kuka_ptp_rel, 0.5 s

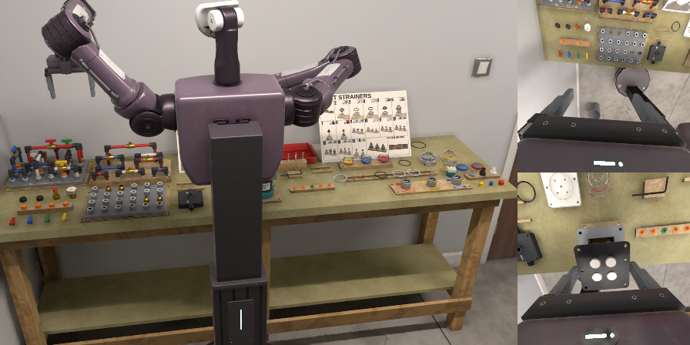R joints 106 43 -118 122 -69 1 -14, 385 -164 179, 0 0 -100, 0 -100 0, 95. L joints 17 146 -11 107 -84 55 96, 313 466 497, 0 0 -100, 0 -100 0, 110. Torso joints 859. Base. Camera -1292 133 1064, 86 -14 -49, -16 -99 0

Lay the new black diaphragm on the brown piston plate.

R: PTP_REL {A1 -0.65, A2 -1.66, A3 0.30, A4 -4.77, A5 0.23, A6 1.29, A7 -2.79}
R: GRIP(85.0)
L: PTP_REL {A1 0.24, A2 0.03, A3 -0.08, A4 0.14, A5 -0.07, A6 0.01, A7 -0.04}
